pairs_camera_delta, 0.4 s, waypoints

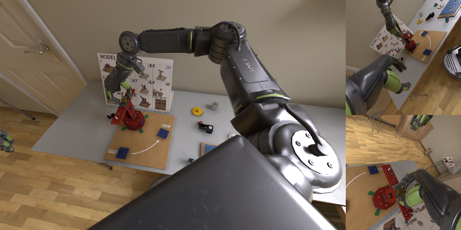R -217 -71 504, 0 57 82, -87 40 -28, 30, tips 15 24 124, 24 69 125, 6 69 125, -10 41 65, -22 39 59. L -466 106 298, 0 57 82, -58 67 -47, 40, tips 15 -19 125, 23 -74 125, 6 -75 126, -10 -40 66, -21 -39 60. Base. Head -30 55. Camera 1389, 0 -57 -82

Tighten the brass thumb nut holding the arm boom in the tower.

R: position x=-1 y=+1 z=+1 rotation rx=+0.3 ry=-29.1 rz=-42.0 grip=-1 thumb thumb_x=+0 thumb_y=+0 thumb_z=+0 middle middle_x=+0 middle_y=+0 middle_z=-1 ring ring_x=+0 ring_y=+0 ring_z=+0 little little_x=+0 little_y=+0 little_z=+0 | L: position x=-1 y=+1 z=+0 grip=-1 thumb thumb_x=+0 thumb_y=+1 thumb_z=+0 index index_x=-1 index_y=-1 index_z=+0 ring ring_x=+0 ring_y=+0 ring_z=-1 little little_x=+1 little_y=+0 little_z=+0 | base forward=+0 left=+0 turn_left=+0.0
